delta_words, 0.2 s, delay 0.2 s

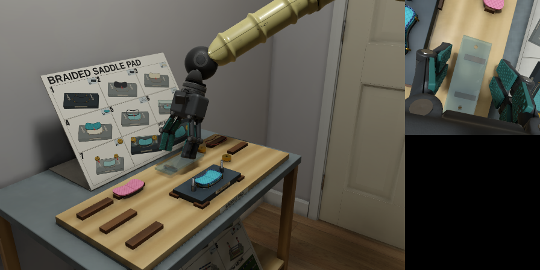R -68 389 867, -28 89 -36, -79 0 61, 70. Camera 460, 0 37 93, 100 0 0

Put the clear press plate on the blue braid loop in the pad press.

R down 21 away 1 tipaway 0
